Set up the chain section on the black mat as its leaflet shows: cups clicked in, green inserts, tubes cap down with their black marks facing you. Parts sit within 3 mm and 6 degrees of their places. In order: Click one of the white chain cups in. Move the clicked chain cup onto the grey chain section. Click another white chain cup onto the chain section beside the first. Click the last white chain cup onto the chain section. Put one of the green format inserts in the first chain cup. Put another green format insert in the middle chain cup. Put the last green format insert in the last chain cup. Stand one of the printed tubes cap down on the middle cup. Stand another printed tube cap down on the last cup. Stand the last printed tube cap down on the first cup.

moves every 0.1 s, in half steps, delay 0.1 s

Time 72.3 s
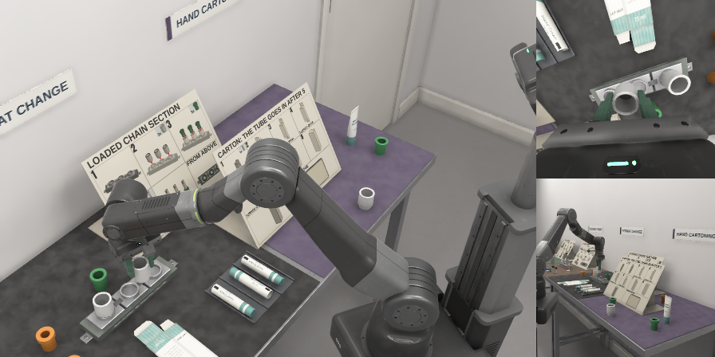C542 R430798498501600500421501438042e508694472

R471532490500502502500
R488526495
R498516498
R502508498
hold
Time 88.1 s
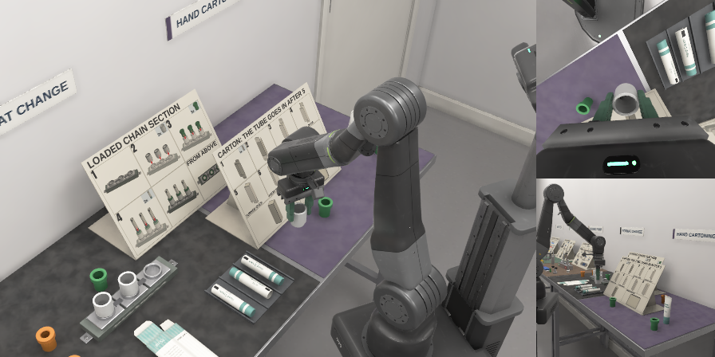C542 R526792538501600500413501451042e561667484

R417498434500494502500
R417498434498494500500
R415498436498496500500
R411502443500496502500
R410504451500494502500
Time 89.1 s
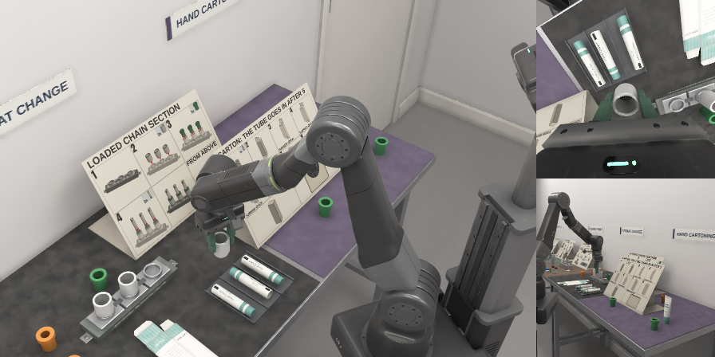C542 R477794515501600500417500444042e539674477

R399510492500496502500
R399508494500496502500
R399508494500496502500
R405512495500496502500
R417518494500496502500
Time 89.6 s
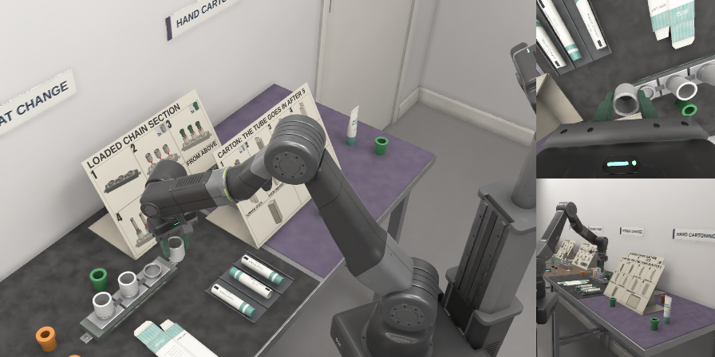C542 R449797513501600500420501440042e520685478

R440528497
R462534497500498502500
R480526498
R492516497
R498506498
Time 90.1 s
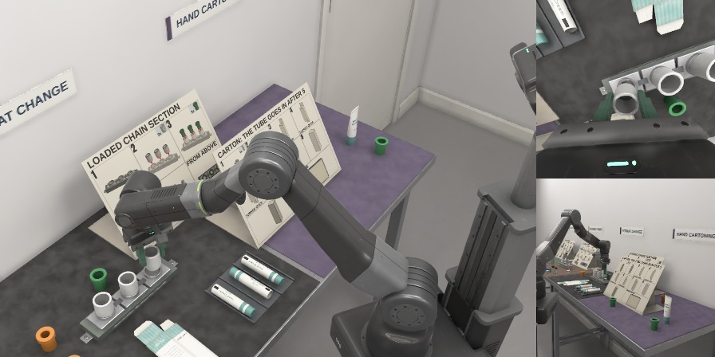C542 R436804513500600500421500439042e508696479

hold
hold
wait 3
R506496500
hold
hold
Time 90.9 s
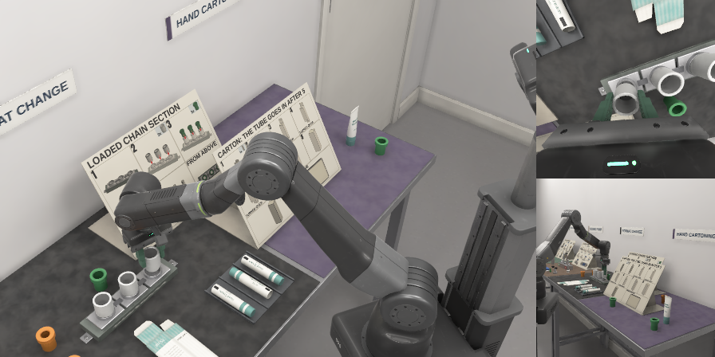C542 R436805513500600500421500439042e507696479

R504498500
hold
hold
R502498498
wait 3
R502500500
R500502500
R498506498
R498508498
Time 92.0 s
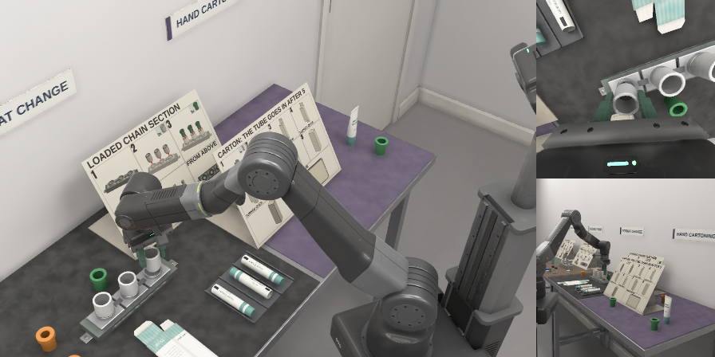C542 R436805513500600500421500439042e507697479

R500508498
R502508500
R502510500
R502510500
R502510498
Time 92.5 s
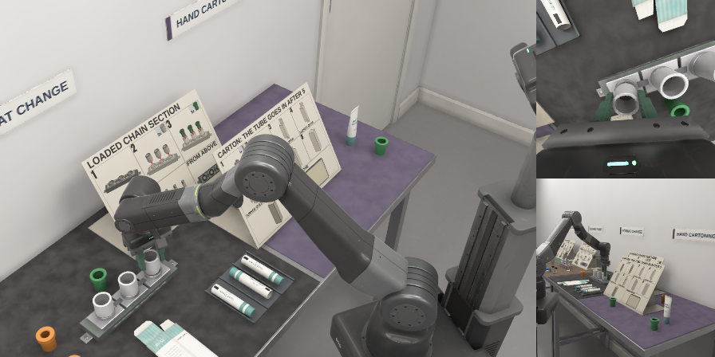C542 R436808513500600500421500439042e506698480

R502510498
R502506498
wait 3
R500502498
R500504498
R500508498
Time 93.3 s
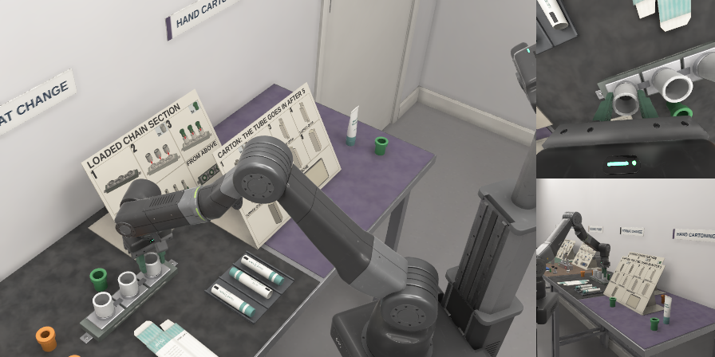C542 R436810513500600500421500439042e505699480

R500510498
R500512498
R500516498
hold
R500518498
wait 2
R500514498
R500510498
R500506498
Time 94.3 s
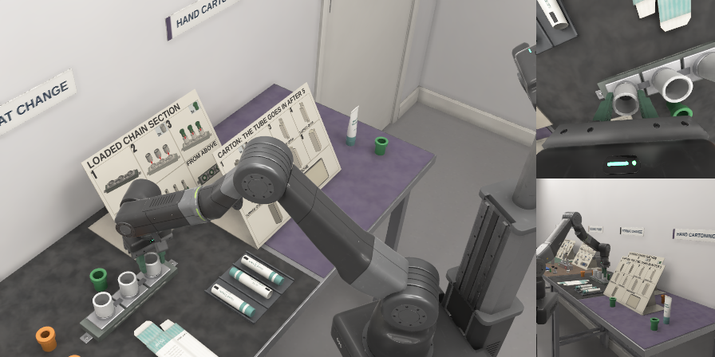C542 R436810513500600500421500439042e505699480

R500502498
R500500498
R500498498
R500496498
hold
hold
R500496500500500500518
R500498500
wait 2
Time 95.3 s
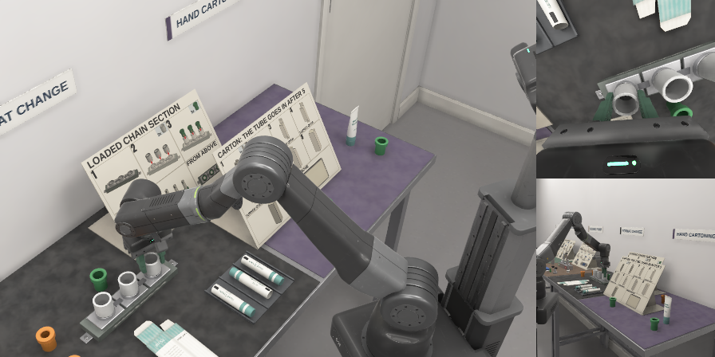C542 R436810513500600500421500439042e505699480

hold
hold
hold
R504482498
R502464498
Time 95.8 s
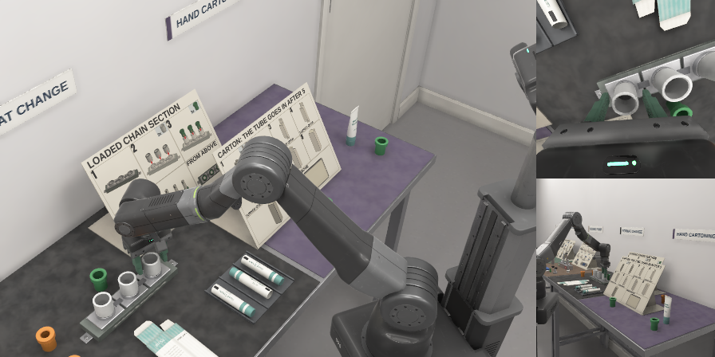C542 R435810513500600500421500439060e505699480

R500446498
R494438498500500500503
R475444494
R453460488500500500505
R428478484
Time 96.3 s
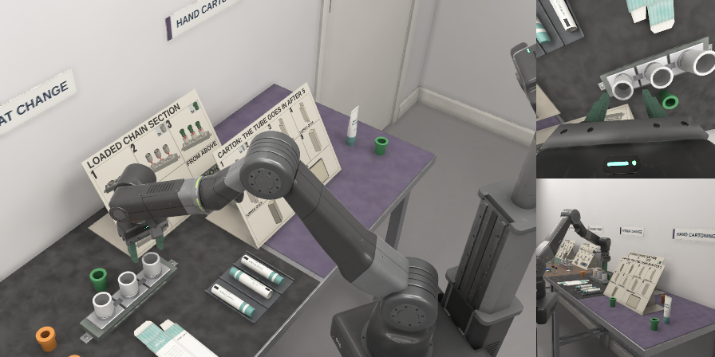C542 R433797512500600500421500439060e508696478

R414492483500500500507
R412500483
R419504484
R435516489
R453526492
